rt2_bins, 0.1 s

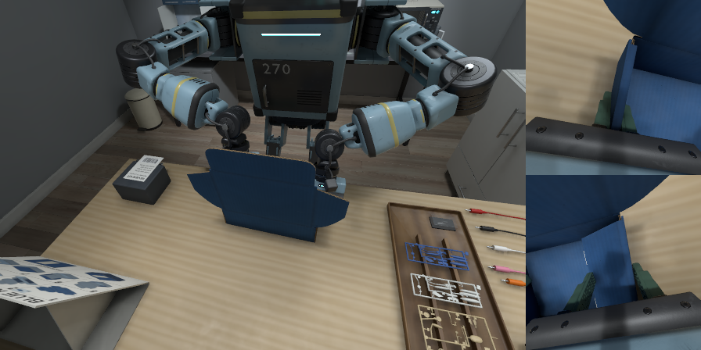R 490 -82 60, 27 7 -96, -3 -100 -8, 62. L 513 137 20, 43 -2 -90, -5 -100 0, 9. Base. Camera 942 124 602, -69 -21 -70, -23 97 -7

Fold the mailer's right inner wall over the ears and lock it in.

0 128 128 126 123 123 127 112 128 128 128 128 128 128 237 128 128 128
